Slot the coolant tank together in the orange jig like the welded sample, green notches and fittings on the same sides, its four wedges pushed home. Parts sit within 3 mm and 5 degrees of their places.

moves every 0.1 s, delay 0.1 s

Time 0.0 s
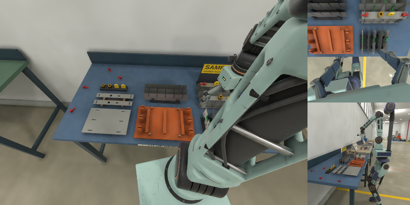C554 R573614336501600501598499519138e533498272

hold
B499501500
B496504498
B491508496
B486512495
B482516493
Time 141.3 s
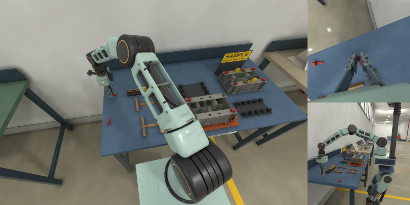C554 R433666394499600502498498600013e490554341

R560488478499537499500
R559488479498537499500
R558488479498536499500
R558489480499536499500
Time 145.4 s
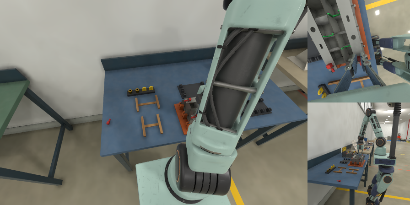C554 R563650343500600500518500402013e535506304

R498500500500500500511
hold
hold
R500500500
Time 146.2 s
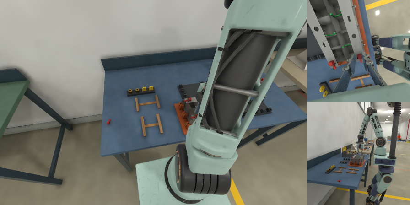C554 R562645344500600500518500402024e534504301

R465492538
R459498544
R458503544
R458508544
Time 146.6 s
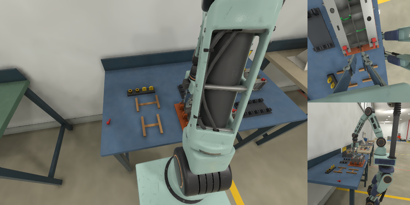C554 R546642360500600500518500402020e528506304

R459513544
R459515544e485520530
R460516544
R460516543
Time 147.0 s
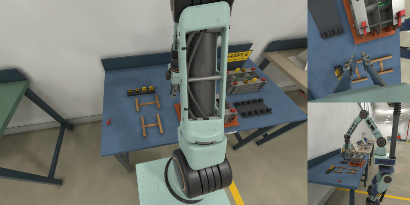C554 R528648380500600499518499402020e520514318

R458516544
R459516544
R462515542502501500500
R464514540
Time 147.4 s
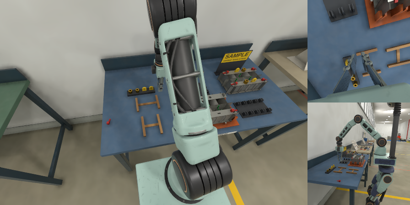C554 R510655399500600499517499402020e510527330

R470513534
R480512523
R489508513
R496503505
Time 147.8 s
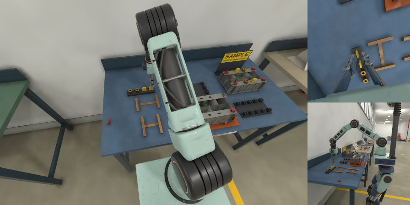C554 R498660411501600500517500401020e504540339

hold
hold
hold
hold
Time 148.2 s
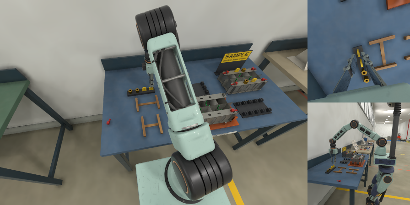C554 R498660412500600501517501401020e503541339

R500510500
R500521501
R500524501
R500520500
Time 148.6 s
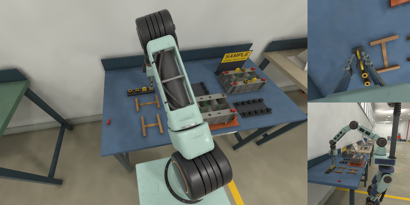C554 R498666412500600500517500401020e503543341

R500511500
hold
hold
R500500500500499500480
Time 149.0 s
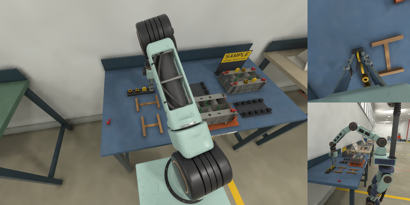C554 R498670412500600501517501401020e503546343

R500500500
hold
hold
hold
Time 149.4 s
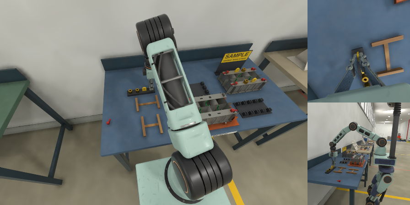C554 R498670412500600501518500402005e503546343

hold
hold
hold
R500488500
R503475498
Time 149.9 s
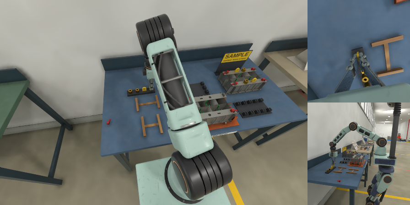C554 R498670412500600500518500402005e503546342

R515469490
R528470481
R540473474
R546476469
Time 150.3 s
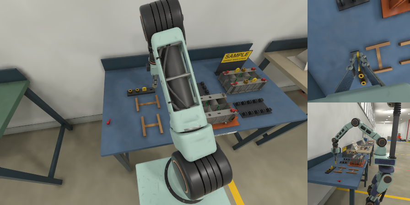C554 R506657406500600501518501402005e506536337

R548479468
R548479468
R549479468
R549479468
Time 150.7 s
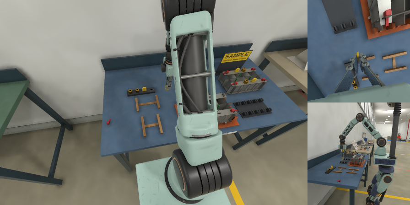C554 R527647392500600502518502402005e517521327

R548480468
R549482468
R551487466
R551495467
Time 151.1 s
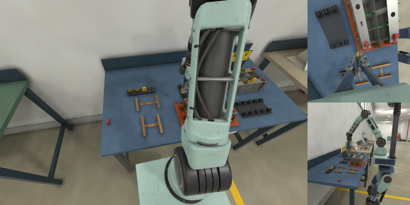C554 R549639378500600501518501402005e527512316

R553500466
R552503466
R551505466
R551507467
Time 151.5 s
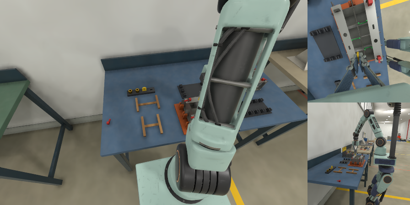C554 R572639363500600501518501402005e536508309

R549507468
R542507471
R529510480
R515512490
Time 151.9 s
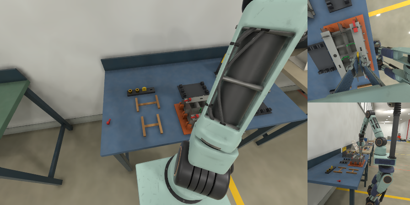C554 R591642349500600501518501402005e545509308

R506509496
hold
hold
hold
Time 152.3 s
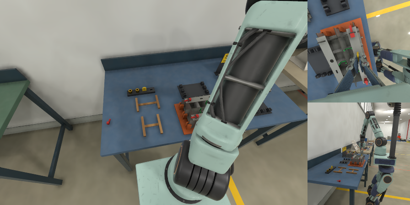C554 R594645348501600500518500402005e549510309

hold
R500501501
R500503501
R500504500
R500504500
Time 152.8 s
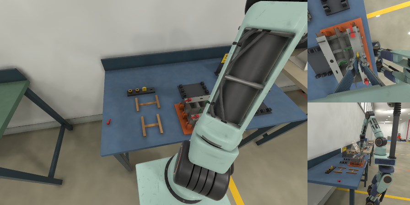C554 R594646348501600500518500402005e549511310

hold
hold
hold
R500504500
R500508500
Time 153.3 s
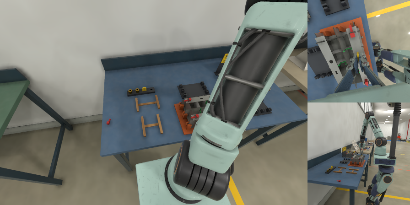C554 R594647348501600500518500402005e549511310

hold
hold
R500501500
hold
R500501500500500500510
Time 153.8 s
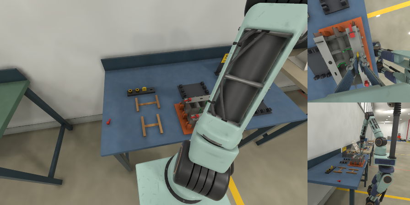C554 R594649348501600501518500402005e550512311

hold
hold
hold
R500493500
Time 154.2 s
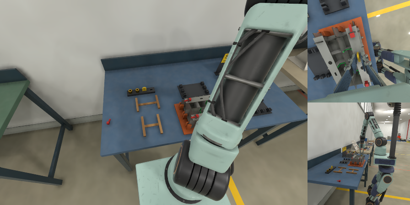C554 R594649348501600501518500402016e550512311

R500481500
R493474500500494500511
R480475499500484500500
R464483499499473500500
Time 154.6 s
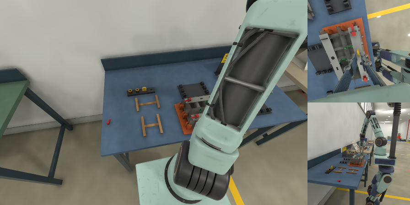C554 R592641348501600501524501403019e547509307

R451495499499463500500
R444503499500457501500
R444506498500456501500
R443506498500455501500
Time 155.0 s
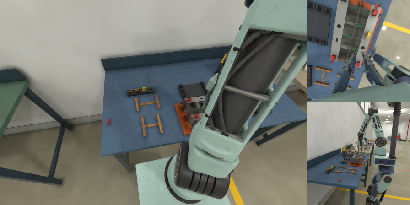C554 R570639348501600501573500431027e540504298

R441506498499454500500
R443507498499455500500
R443509498500456501500
R442510498500455502500
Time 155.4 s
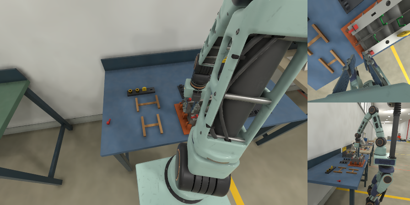C554 R545642347501600500600499494027e534502295

R444511498500456501500
R442513499500455501500
R442514499500455501500
R444513499500457501500
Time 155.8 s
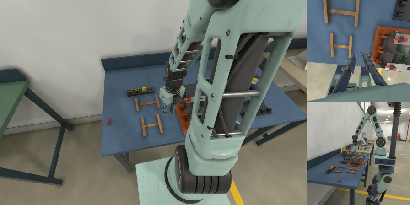C554 R519648346501600501581499559027e529503299

R442513498500455501500
R443513498499456501500
R442513498499455501500
R443513499500456501500
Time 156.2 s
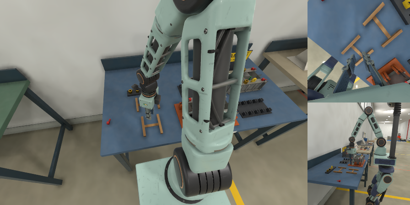C554 R494653346501600500526500597027e521508307

R442513498500456502500
R443513498500456501500
R443513498501455501500
R442514498500455501500
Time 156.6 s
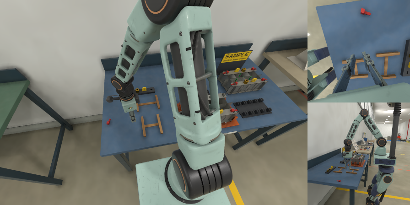C554 R468659345500600500459500591027e511515317

R443514499500456501500
R444513499500457501500
R446512498500458501500
R456510498501465502500
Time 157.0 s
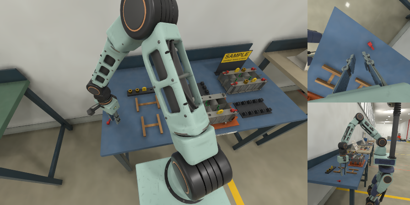C554 R443665344501600500411501546027e500527327

R468507499501475502500
R483504500500486501500
R493502500
hold
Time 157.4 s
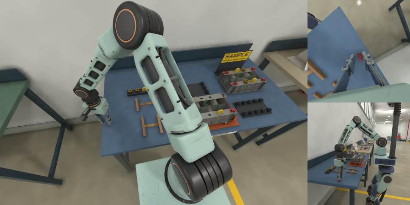C554 R431668344500600500401500514027e493536332

hold
hold
hold
R500508501
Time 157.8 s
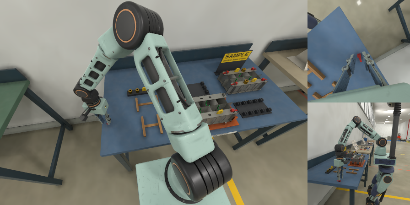C554 R431668344499600500401499515027e493537332

R500516501
R500518500
R500514501
R501508501501500500500
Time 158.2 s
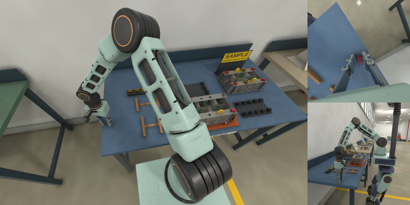C554 R431674344499600500401499515027e491540333

hold
hold
R500500500500500500473
hold
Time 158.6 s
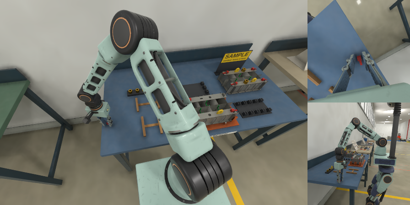C554 R431675344499600501401499515027e490541333

hold
hold
hold
hold
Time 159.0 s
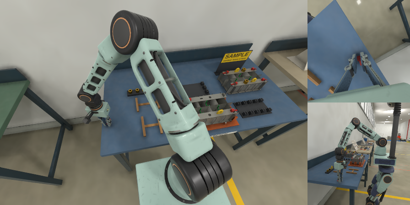C554 R431675344499600501401499515013e490541333

hold
hold
R502488500
R507476502500502500500
R526474506500506500500
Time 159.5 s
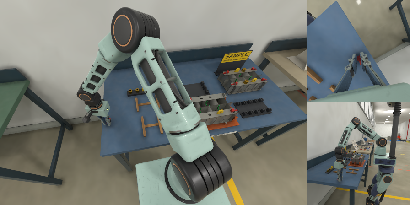C554 R432672344499600501401499515013e491539333

R545479510500509500500
R555482511499512500500
R558484512499513499500
R560485513499513499500
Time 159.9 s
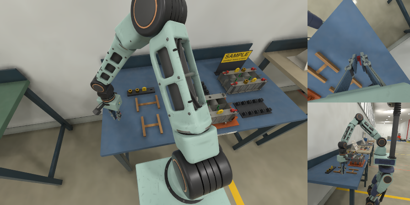C554 R455662349499600501405499532013e509525329

R560485513500513499500
R559485512500513499500
R559485512499513499500
R558486513499512499500
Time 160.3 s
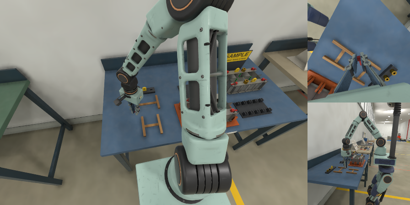C554 R478656354499600501412499548013e522518324

R560486513500512499500
R560485513500513499500
R558485513500513499500
R559485513500513499500
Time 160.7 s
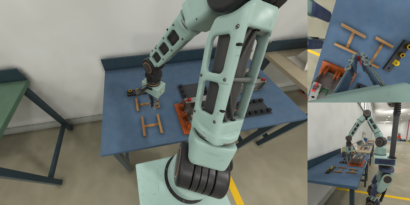C554 R508649360500600501425499566013e540511313

R559485512500513499500
R560486513500513500500
R561488513500513500500
R561492513500513499500
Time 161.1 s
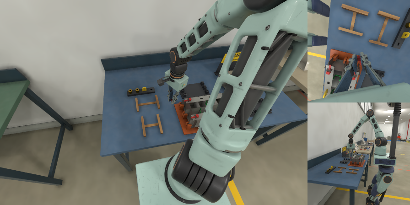C554 R531643365499600501437499578013e547509307

R561497513500513499500
R560500513500513499500
R562501513500514499500
R560501513500513499500
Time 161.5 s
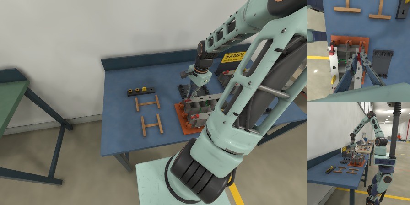C554 R558642370500600500454499589013e557511305

R562501513500513499500
R561501513500513499500e526516504
R559502513501513499500
R548505511501510499500
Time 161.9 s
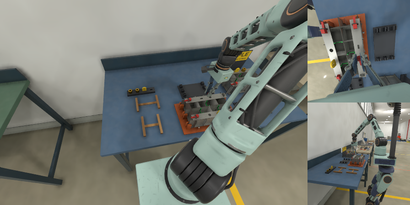C554 R585642376500600500473500596013e568517308

R534510508501507499500
R519515504500505499500
R507516502
R501510501
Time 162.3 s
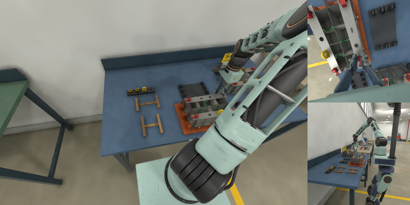C554 R598647378500600500483500599013e576524311

R499503500
hold
hold
hold
R502502500
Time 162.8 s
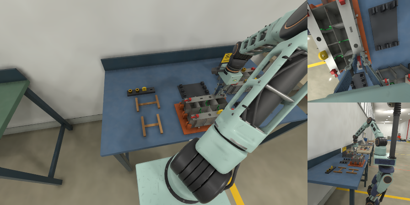C554 R598648378501600500483500599013e576525312

R505503500
R507502501
R508501501
R509501501
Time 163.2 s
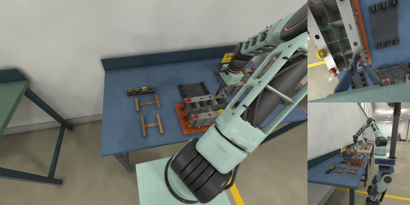C554 R601649378501600500483500598013e577526312

R510501502
R509501502
R507501501
R507501501500500499500
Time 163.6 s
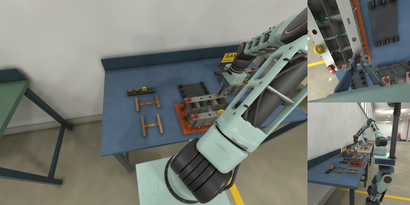C554 R605650379501600500483500598013e579528312

R506501501
R503501501
hold
hold
R501501500500500500511
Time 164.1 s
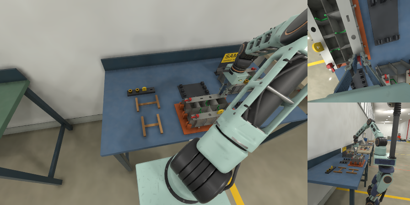C554 R606650379501600500483500599013e580529313

hold
hold
hold
R499493500
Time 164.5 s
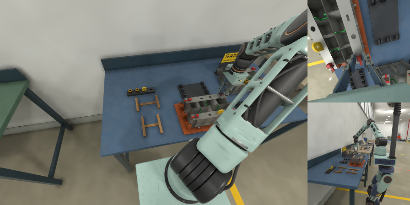C554 R607650379501600500483500599024e580529313

R499481501
R487478504500500500496
R465486508
R448498513
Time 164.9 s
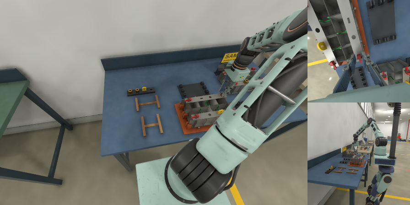C554 R604644380501600500483500599024e577526311

R441505515
R440508515
R441509514
R440509514
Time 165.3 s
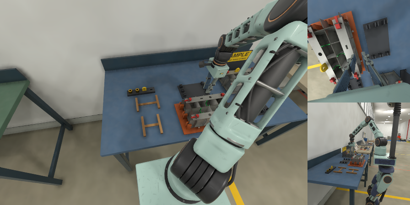C554 R577645387501600500483500598020e565523318

R439509515
R441509514
R439510515
R441509515
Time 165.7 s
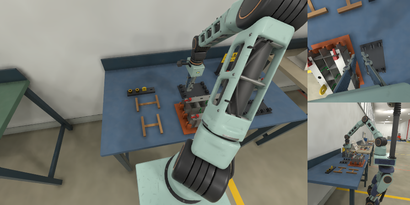C554 R553649393501600500483500599020e556524324

R439509515
R440509515501500501500
R441509514
R441509514
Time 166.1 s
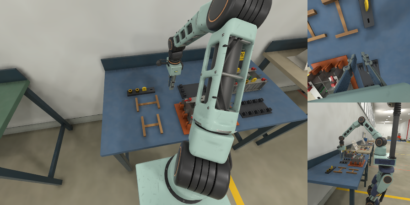C554 R527653400501600500483500599020e544528333

R439509515
R442509515
R445508514
R455508511
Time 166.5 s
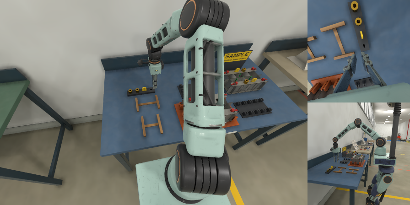C554 R498657407500600500483500599020e527538342

R467508507
R482506504
R494502502
hold
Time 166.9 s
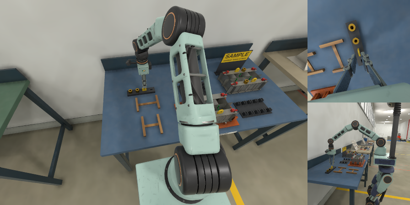C554 R486660410500600500483500599020e521543345

hold
hold
hold
R500511500
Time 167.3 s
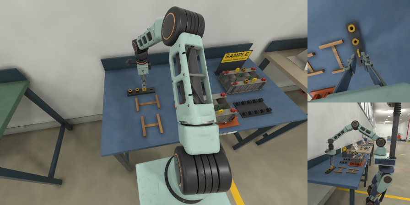C554 R485660410500600501483499599020e521543345

R500521501
R500524501500499500500
R500520500
R500511500
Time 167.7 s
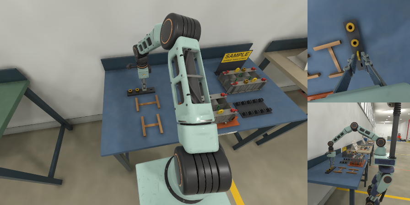C554 R485668410500600500482500598020e520547347

hold
hold
R501499500500500500480
hold
